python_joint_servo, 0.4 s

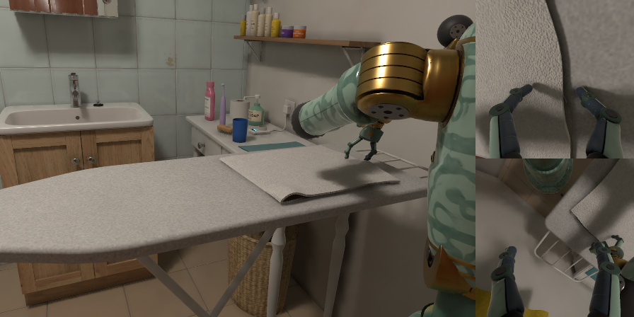R joints 88 8 -65 98 87 -115 -3, 352 45 1054, 0 0 -100, 0 100 0, 83, tips 0 -50 96, 0 49 97. L joints 61 36 -59 93 50 -113 165, 433 197 897, 1 31 -95, 53 -81 -26, 48, tips 0 29 96, 0 -30 97. Torso joints 377. Camera -543 208 1195, 89 31 -33, 34 -94 5
right.servo_j([1.538, 0.142, -1.129, 1.703, 1.512, -2.008, -0.049])
right.gripper.move(0.083)
right.move_thumb(0.000, -0.050, 0.096)
right.move_index(0.000, 0.049, 0.097)
left.servo_j([1.070, 0.628, -1.022, 1.629, 0.872, -1.979, 2.882])
left.gripper.move(0.048)
left.move_thumb(0.000, 0.029, 0.096)
left.move_index(0.000, -0.030, 0.097)
torso.move(0.377)

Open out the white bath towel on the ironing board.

right.servo_j([1.539, 0.142, -1.128, 1.702, 1.512, -2.008, -0.049])
left.servo_j([0.996, 0.724, -0.933, 1.740, 0.916, -1.867, 2.894])
left.gripper.move(0.052)
left.move_thumb(0.000, 0.031, 0.097)
